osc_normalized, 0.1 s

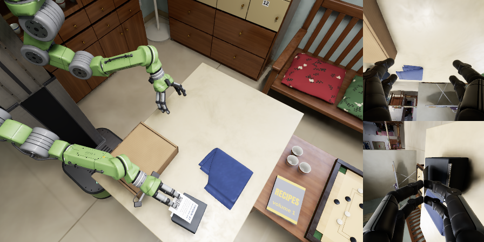R 779 44 142, 88 16 -45, -45 -8 -89, 0, tips 18 -5 146, 18 6 146, -18 6 146, -18 -6 146. L 500 390 184, 50 0 -87, 0 100 0, 113, tips 18 64 146, 18 -64 146, -18 -64 147, -18 64 147. Base. Camera 904 -46 995, -33 40 -86, 80 61 -2

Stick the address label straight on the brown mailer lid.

[0.000, 0.000, 0.000, 0.000, 0.000, 0.000, 1.00, 0.000, 0.000, 0.000, 0.000, 0.000, 0.000, 0.000, 0.000, 0.000, 0.000, 0.000, 0.000, 0.000, 0.000, 0.000, 0.000, 0.000, 0.000, -0.78, 0.000, 0.000, 0.000, 0.000, 0.000, 0.000, 0.000, 0.000, 0.000, 0.000, 0.000, 0.000, 0.000, 0.000, 0.000]
